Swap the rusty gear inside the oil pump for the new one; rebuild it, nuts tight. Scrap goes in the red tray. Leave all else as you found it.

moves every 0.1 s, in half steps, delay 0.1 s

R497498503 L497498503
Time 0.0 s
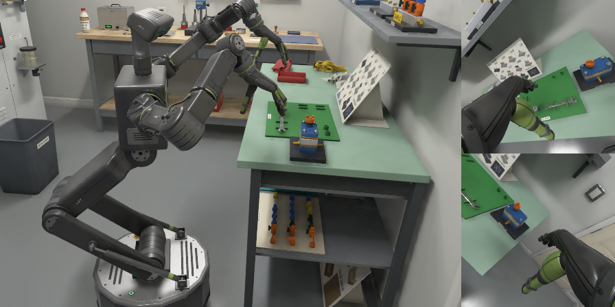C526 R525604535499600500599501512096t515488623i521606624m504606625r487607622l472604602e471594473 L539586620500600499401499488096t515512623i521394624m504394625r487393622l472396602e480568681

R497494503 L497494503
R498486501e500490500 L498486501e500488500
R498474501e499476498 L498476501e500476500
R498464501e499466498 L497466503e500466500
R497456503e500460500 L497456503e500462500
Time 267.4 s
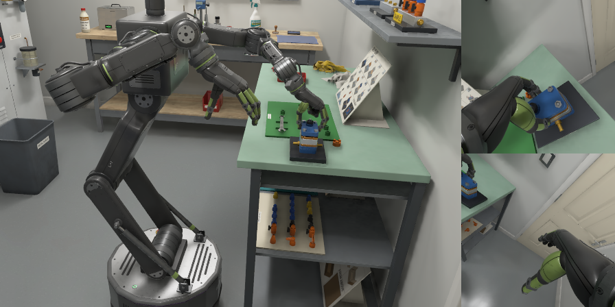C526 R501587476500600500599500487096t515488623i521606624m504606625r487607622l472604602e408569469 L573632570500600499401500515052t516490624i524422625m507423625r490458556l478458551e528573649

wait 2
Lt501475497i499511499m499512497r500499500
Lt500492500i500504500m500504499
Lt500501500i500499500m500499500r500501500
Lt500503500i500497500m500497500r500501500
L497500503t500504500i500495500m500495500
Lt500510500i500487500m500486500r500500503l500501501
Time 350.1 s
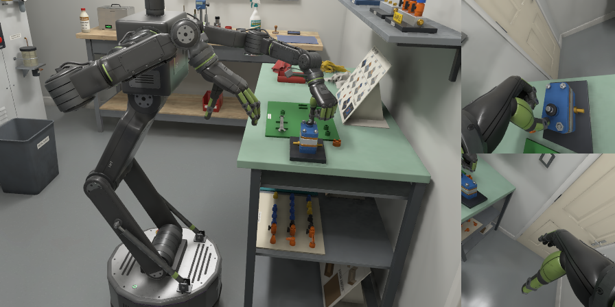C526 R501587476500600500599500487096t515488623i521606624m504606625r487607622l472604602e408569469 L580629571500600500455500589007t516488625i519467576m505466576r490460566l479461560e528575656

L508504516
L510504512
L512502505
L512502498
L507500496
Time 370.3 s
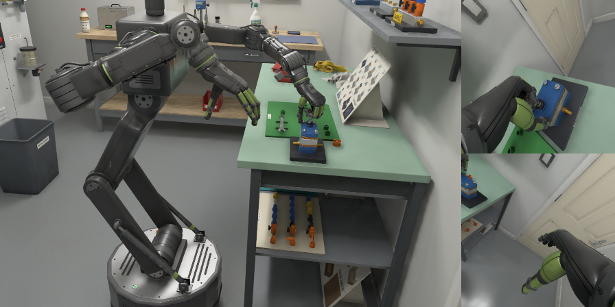C526 R501587476500600500599500487096t515488623i521606624m504606625r487607622l472604602e408569469 L573629574500600500427500568008t516489625i519467576m505466576r490460566l478461560e528571663

L514500520
L517500517
L508496519
L491492518
L475492498
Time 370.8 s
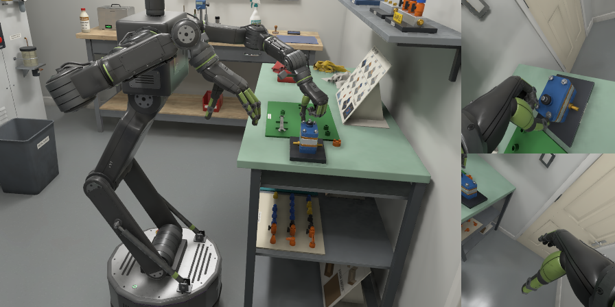C526 R501587476500600500599500487096t515488623i521606624m504606625r487607622l472604602e409569468 L575629578500600500427500568007t515488625i519467576m505466576r490460566l479461560e527572665

L469494479
L485500473
L508506485
L515504503
L511500517
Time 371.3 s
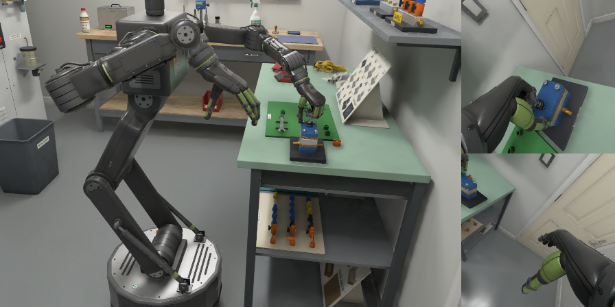C526 R501587476500600500599500487096t515488623i521606624m504606625r487607622l472604602e408569469 L573629574500600500427500568008t517489625i519467576m505466576r490460566l478461560e528572663

L512500521
L517498520
L509494521
L495490519
L477492498e499490506
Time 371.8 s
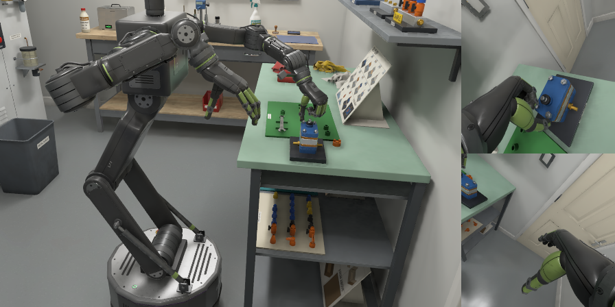C526 R501587476500600500599500487096t515488623i521606624m504606625r487607622l472604602e409569468 L575628579500600500427500568007t515488625i519467576m505466576r490460566l478461560e527572666

L469496479e503494487
L487500475e503498479
L508506485
L514504504
L511500517
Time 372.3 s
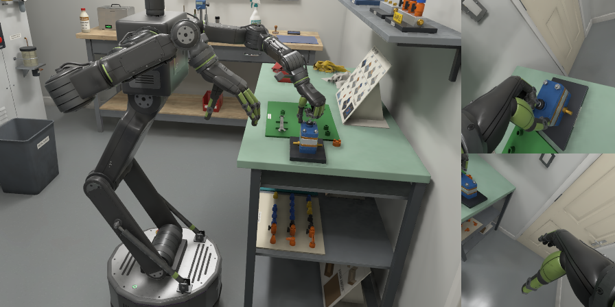C526 R501587476500600500599500487096t515488623i521606624m504606625r487607622l472604602e408569469 L573629574500600500427500568008t516489625i519467576m505466576r490460566l478461560e528571663

L514500520
L517502517
L507498520
L491492518
L475492498
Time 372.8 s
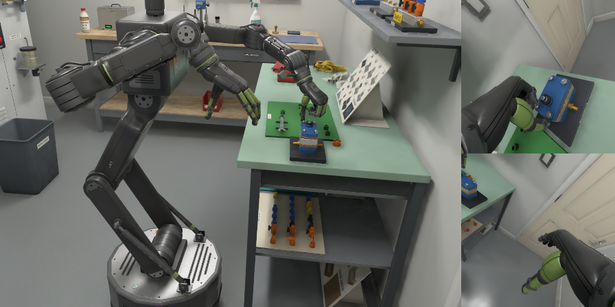C526 R501587476500600500599500487096t515488623i521606624m504606625r487607622l472604602e409569468 L575628579500600500427500568007t515488625i519467576m505466576r490460566l478461560e527571666

L471494477
L487500475
L508506485
L514504504
L511500517
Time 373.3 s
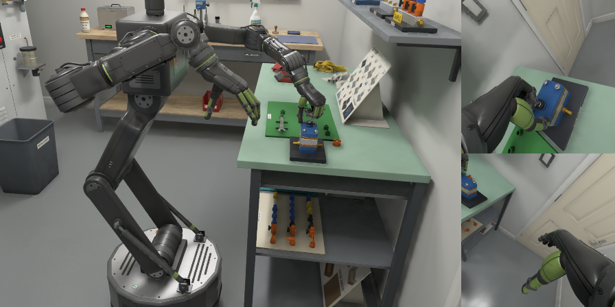C526 R501587476500600500599500487096t515488623i521606624m504606625r487607622l472604602e408569469 L573629574500600500427500568008t516489625i519467576m505466576r490460566l478461560e528572663

L514502520
L516502516
L505498519
L495494522
L492494515
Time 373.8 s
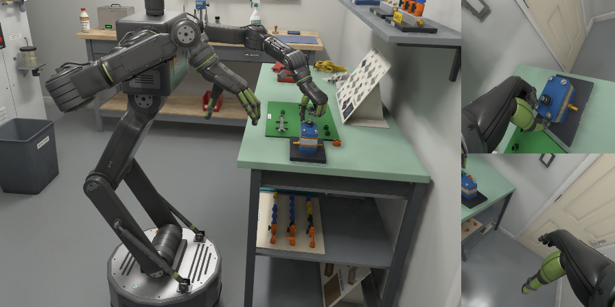C526 R501587476500600500599500487096t515488623i521606624m504606625r487607622l472604602e409569468 L575629578500600500427500568007t515489625i519467576m505466576r490460566l479461560e527572665

hold
hold
L497496503
L496496501
L484498487
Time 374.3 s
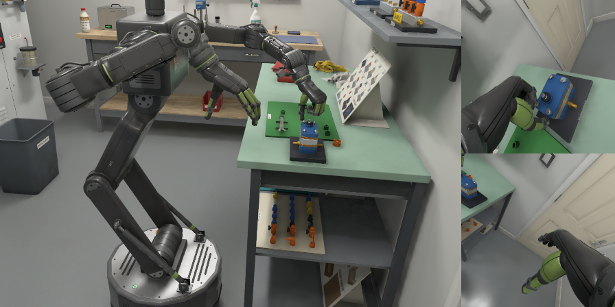C526 R501587476500600500599500487096t515488623i521606624m504606625r487607622l472604602e408569469 L574628579500600500427500568006t515487625i519467576m505466576r490460566l479461560e527571667

L475500474e505494478
L488502473
L508504485
L514504504
L511500517
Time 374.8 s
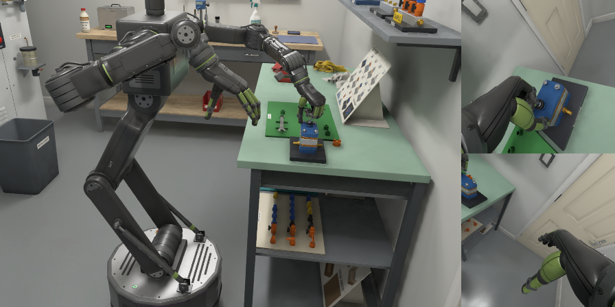C526 R501587476500600500599500487096t515488623i521606624m504606625r487607622l472604602e408569469 L573629574500600500427500568008t517489625i519467576m505466576r490460566l478461560e528571663

L514502520
L515502518
L507498520
L491492518
L476492496
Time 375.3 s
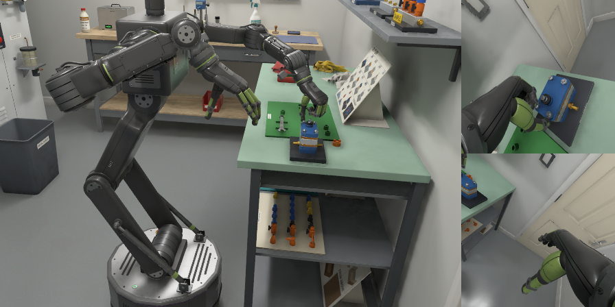C526 R501587476500600500599500487096t515488623i521606624m504606625r487607622l472604602e408569469 L575629578500600500427500568007t515488625i519467576m505466576r490460566l479461560e527571665

L471494477
L487502472
L512506483
L512506498
L505500512
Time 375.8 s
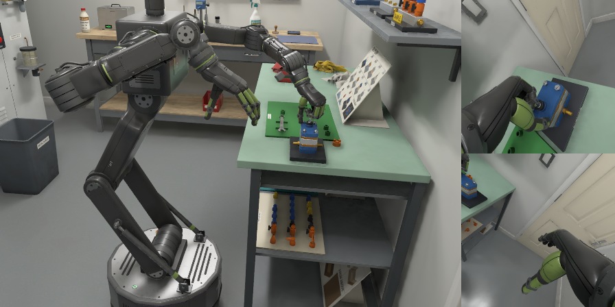C526 R501587476500600500599500487096t515488623i521606624m504606625r487607622l472604602e408569469 L573629573500600500427500568008t516489625i519467576m505466576r490460566l478461560e528572662

L501502517
L504502517
L507502515
L510504512
L511502504
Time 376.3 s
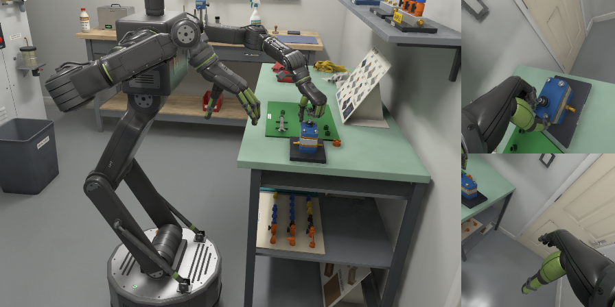C526 R501587476500600500599500487096t515488623i521606624m504606625r487607622l472604602e408569469 L575629577500600501427500568009t515490625i519467576m505466576r490460566l478461560e527572664

L510500502
L498496510
L482492515
L472490500e499488511
L471494480
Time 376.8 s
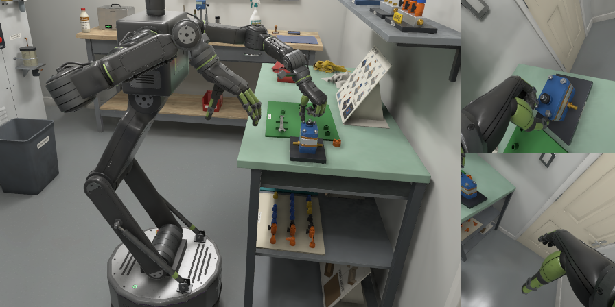C526 R501587476500600500599500487096t515488623i521606624m504606625r487607622l472604602e408569469 L573628578500600500427500568006t514487625i519467576m505466576r490460566l478461560e527571666

L491500474
L513506481
L513504497
L503502510
L501502517
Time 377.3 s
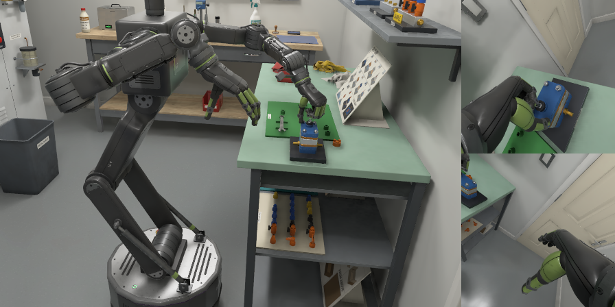C526 R501587476500600500599500487096t515488623i521606624m504606625r487607622l472604602e408569469 L573629574500600500427500568008t516489625i519467576m505466576r490460566l478461560e528571662

L504502517
L509502514
L512504511
L512502505
L508500501
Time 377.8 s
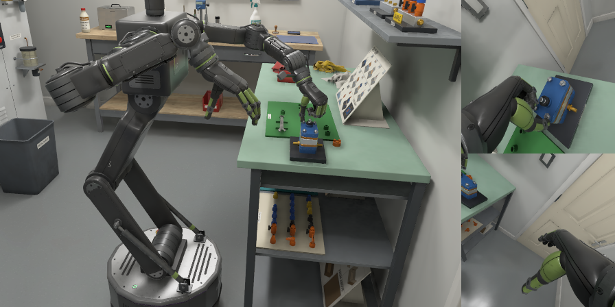C526 R501587476500600500599500487096t515488623i521606624m504606625r487607622l472604602e409569468 L576629577500600500427500568009t514490624i519467576m505466576r490460566l478461560e528571664

L495496509
L483492517
L473490502
L471494480
L490500472
